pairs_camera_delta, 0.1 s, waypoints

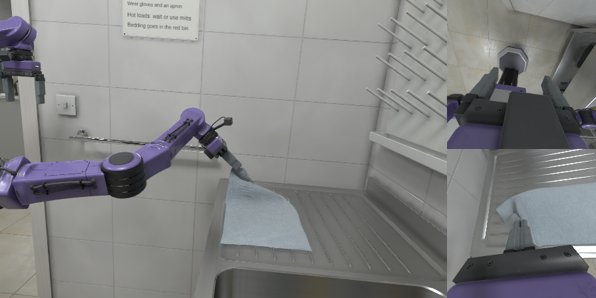R 45 55 997, 69 69 20, 5 24 -97, 3. L -655 -165 961, -7 97 23, 100 8 -5, 94. Camera 1302, 7 -97 -23

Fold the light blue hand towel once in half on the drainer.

R: position x=+0 y=-10 z=-51 rotation rx=-0.2 ry=-0.7 rz=+0.0 grip=+2 | L: position x=+1 y=+0 z=+0
